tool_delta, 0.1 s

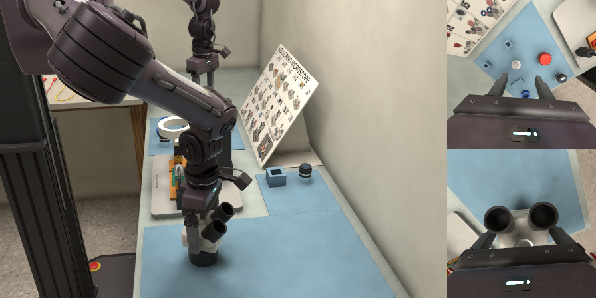R -45 575 673, 0 100 0, -30 0 -95, 110. L -70 502 1284, 0 100 1, -61 0 -80, 60. Base. Camera 655, 0 49 87, 100 1 0

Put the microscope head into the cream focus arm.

R500499503500500500500 L500500500 B500500500
